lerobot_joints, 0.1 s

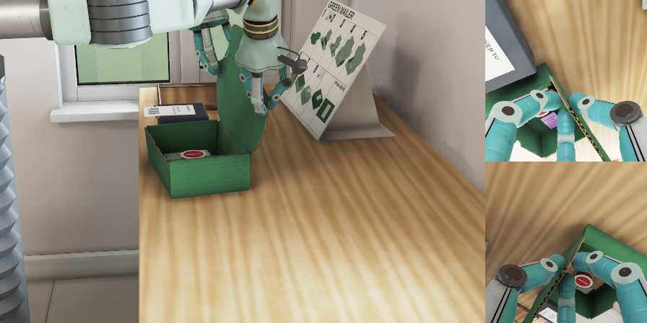R joints 94 27 -90 60 129 -90 -118, 669 -159 966, 15 30 -94, -99 7 -13, 10, tips 0 -9 148, 13 8 147, -13 8 147. L joints 88 27 -77 62 122 -99 -112, 665 155 964, 15 -30 -94, 99 8 13, 9, tips 0 12 147, 12 -7 147, -10 -6 147. Torso joints 332. Base. Camera 237 -1470 1355, 27 90 -34, 96 -29 0
{"right_j1.pos": 93.6, "right_j2.pos": 27.0, "right_j3.pos": -90.2, "right_j4.pos": 60.0, "right_j5.pos": 128.7, "right_j6.pos": -90.4, "right_j7.pos": -118.3, "right_grip.pos": 7, "right_thumb_x.pos": 0.0, "right_thumb_y.pos": -9.4, "right_thumb_z.pos": 147.6, "right_index_x.pos": 12.7, "right_index_y.pos": 7.6, "right_index_z.pos": 147.2, "right_middle_x.pos": -12.8, "right_middle_y.pos": 8.0, "right_middle_z.pos": 147.3, "left_j1.pos": 87.7, "left_j2.pos": 26.7, "left_j3.pos": -77.3, "left_j4.pos": 61.6, "left_j5.pos": 122.0, "left_j6.pos": -98.5, "left_j7.pos": -112.4, "left_grip.pos": 6, "left_thumb_x.pos": 0.0, "left_thumb_y.pos": 11.9, "left_thumb_z.pos": 146.8, "left_index_x.pos": 11.6, "left_index_y.pos": -6.9, "left_index_z.pos": 146.9, "left_middle_x.pos": -10.3, "left_middle_y.pos": -6.1, "left_middle_z.pos": 147.5, "t1.pos": 332.1, "forward.pos": 0.0, "left.pos": 0.0, "turn_left.pos": 0.0}

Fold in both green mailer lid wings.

{"right_j1.pos": 93.5, "right_j2.pos": 26.9, "right_j3.pos": -90.2, "right_j4.pos": 59.9, "right_j5.pos": 128.7, "right_j6.pos": -90.4, "right_j7.pos": -118.4, "right_grip.pos": 0, "right_thumb_x.pos": 0.0, "right_thumb_y.pos": -8.7, "right_thumb_z.pos": 146.4, "right_index_x.pos": 7.3, "right_index_y.pos": 4.1, "right_index_z.pos": 146.2, "right_middle_x.pos": -7.4, "right_middle_y.pos": 4.5, "right_middle_z.pos": 146.3, "left_j1.pos": 87.7, "left_j2.pos": 26.7, "left_j3.pos": -77.3, "left_j4.pos": 61.6, "left_j5.pos": 122.0, "left_j6.pos": -98.5, "left_j7.pos": -112.4, "left_grip.pos": 0, "left_thumb_x.pos": 0.0, "left_thumb_y.pos": 11.9, "left_thumb_z.pos": 146.8, "left_index_x.pos": 6.7, "left_index_y.pos": -3.9, "left_index_z.pos": 146.9, "left_middle_x.pos": -4.3, "left_middle_y.pos": -2.7, "left_middle_z.pos": 146.5, "t1.pos": 332.1, "forward.pos": 0.1, "left.pos": -0.1, "turn_left.pos": 0.0}
